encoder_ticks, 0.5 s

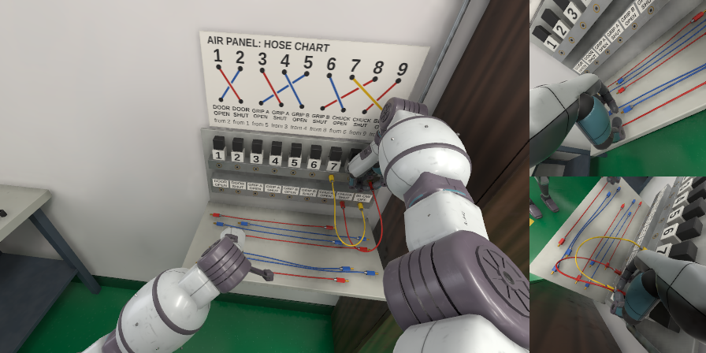R joints 98 7 -65 27 74 -87 -93, 958 -143 210, 29 -42 -86, -22 84 -49, 0, tips 25 45 133, 27 72 135, 9 56 78. L joints 29 12 -27 121 -23 -107 41, 601 159 52, 2 19 -98, -88 -47 -11, 3, tips 24 -42 133, 27 -75 136, 9 -55 92. Torso joints 537. Base. Camera 276 -102 708, 70 35 -63, 48 -88 4
3161,2132,1305,2358,2885,1062,993,0,25,45,133,27,72,135,9,56,78,2373,2186,1746,3424,1785,828,2516,3,24,-42,133,27,-75,136,9,-55,92,537,0,0,2048

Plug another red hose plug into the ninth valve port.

3133,2205,1302,2512,2909,1122,1007,0,27,61,125,30,55,125,9,56,79,2372,2187,1748,3423,1787,830,2516,3,24,-42,134,26,-75,136,9,-55,93,537,0,0,2048
